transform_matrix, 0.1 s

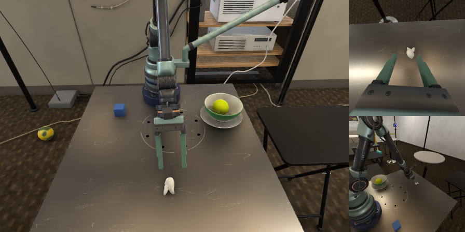R 451 35 74, 58 5 -82, -8 -99 -11, 55. Camera 831 25 570, -77 3 -64, 4 100 0
matrix: 0.813 -0.079 0.577 0.451 -0.128 -0.991 0.045 0.035 0.568 -0.110 -0.816 0.074; gripper: 0.055

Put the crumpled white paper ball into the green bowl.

matrix: 0.795 -0.099 0.599 0.465 -0.149 -0.988 0.035 0.024 0.588 -0.117 -0.800 0.068
